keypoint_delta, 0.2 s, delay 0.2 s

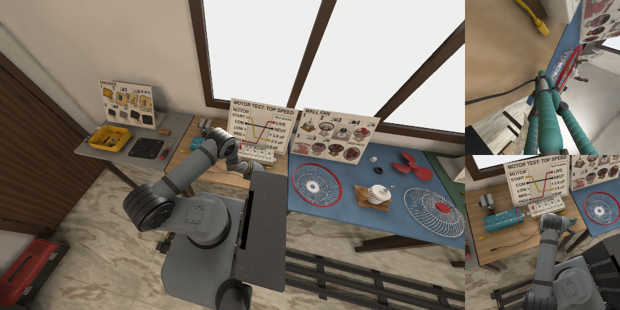R 247 821 413, 81 59 1, 29 -41 86, 15. Base. Head -77 54. Camera 855, 0 81 58, 100 0 0

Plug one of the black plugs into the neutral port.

R508467507483517510477530485
